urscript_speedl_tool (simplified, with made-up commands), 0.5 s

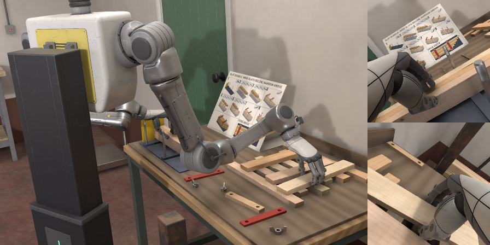R 387 669 1356, 9 99 5, 53 0 -85, 46, tips 14 20 134, 25 81 135, 6 82 135, -11 81 132. L -106 625 1780, 38 92 5, -84 37 -41, 19, tips 16 -33 134, 25 -68 136, 6 -67 136, -11 -67 131. Base. Camera 716, -2 31 95, 100 8 0

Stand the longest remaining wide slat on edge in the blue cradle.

right: speedl(in_tool([0.000, -0.012, -0.069, -0.03, 0.05, -0.09]), a=5)
right: rq_move(182)
right: set_thumb([0.003, 0.024, -0.010])
right: set_index([-0.001, -0.017, -0.007])
right: set_middle([0.000, -0.011, -0.004])
right: set_ring([0.000, -0.007, 0.000])
left: speedl(in_tool([0.013, -0.025, -0.078, 0.00, 0.00, 0.00]), a=5)
left: rq_move(123)
left: set_thumb([-0.007, 0.039, 0.002])
left: set_index([0.000, -0.033, -0.002])
left: set_middle([0.000, -0.035, -0.002])
left: set_ring([0.000, -0.037, 0.000])
set_base([0.000, 0.000, 0.000])
